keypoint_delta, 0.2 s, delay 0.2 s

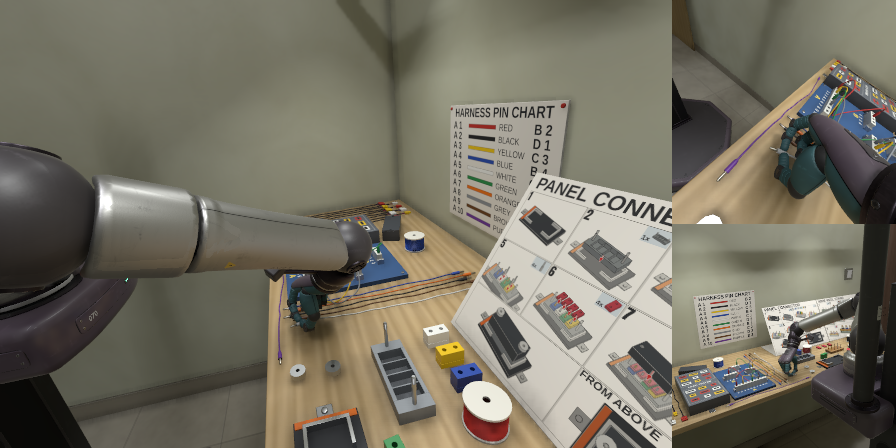R -112 395 503, -20 97 -9, -43 0 90, 0, tips 19 39 105, 22 56 107, 6 45 62, -10 43 56, -22 42 51. Base. Camera 405, -4 35 94, 99 12 0

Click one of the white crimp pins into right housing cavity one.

R500490500t501505498i498494495m500500500r500500500l500500500 B500500500
